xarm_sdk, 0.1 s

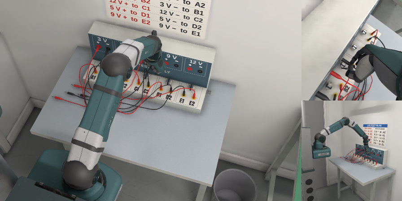R 705 16 145, 18 60 -78, 5 -80 -60, 0, tips 18 35 106, 19 56 108, 6 43 74. Base. Camera -316 -374 1517, 52 20 -83, 36 -93 0
arm.set_servo_cartesian([704.5, 16.3, 145.3, -142.6, -9.8, -3.9])
arm.set_gripper_position(0)
arm.move_thumb(17.6, 35.3, 106.3)
arm.move_index(19.0, 55.6, 108.2)
arm.move_middle(6.3, 43.4, 73.9)
base.move(0.0, 0.0, 0.0)

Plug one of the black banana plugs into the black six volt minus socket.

arm.set_servo_cartesian([705.2, 15.7, 145.2, -142.6, -9.7, -3.9])
arm.move_thumb(17.5, 37.0, 106.8)
arm.move_index(19.0, 50.6, 108.2)
arm.move_middle(5.7, 43.9, 74.6)
base.move(0.1, 0.0, 0.0)
